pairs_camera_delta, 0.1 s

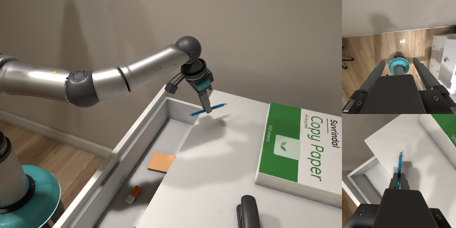R 110 -20 932, 30 62 73, 43 59 -68, 8. L -428 -443 1123, -1 76 65, 92 27 -29, 80. Camera 802, 1 -76 -65

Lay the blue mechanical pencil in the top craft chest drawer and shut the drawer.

R: position x=-19 y=-14 z=+5 rotation rx=+0.6 ry=-4.9 rz=-4.3 grip=-2 | L: position x=+0 y=+0 z=+0
